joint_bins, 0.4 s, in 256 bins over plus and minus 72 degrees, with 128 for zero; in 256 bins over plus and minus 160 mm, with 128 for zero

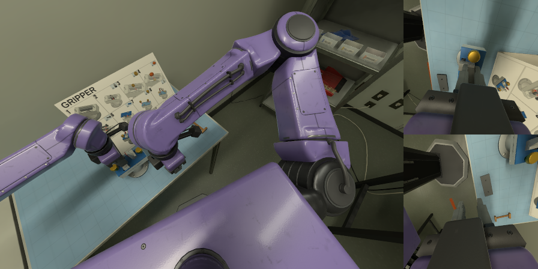R joints 115 24 82 130 -43 -93 24, 279 -10 188, 0 0 -100, 96 27 0, 30. L joints 87 55 90 124 52 109 -39, 407 166 116, 0 2 -100, 96 29 0, 15. Torso joints 731. Camera 111 -29 628, 45 -22 -87, -44 -90 0

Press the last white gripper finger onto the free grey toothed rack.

128 128 128 128 128 128 128 82 128 128 128 128 128 128 128 98 128
